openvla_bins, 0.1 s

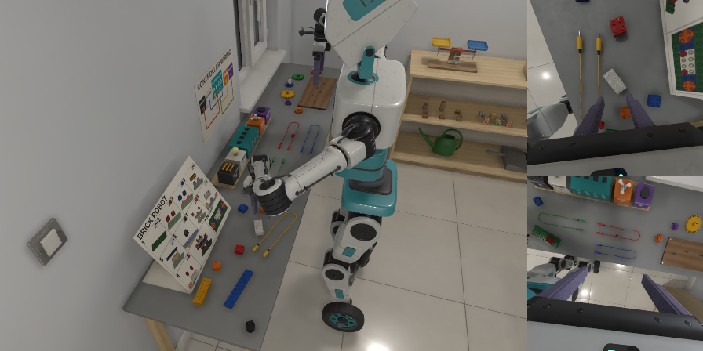R 251 -462 1700, 3 74 67, 27 -65 71, 128. L -4 148 1482, 3 74 67, -93 -23 30, 52. Base. Camera 1897, -3 -74 -67

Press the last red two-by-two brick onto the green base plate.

128 128 128 128 128 128 255 118 138 116 127 124 124 103 128 128 128
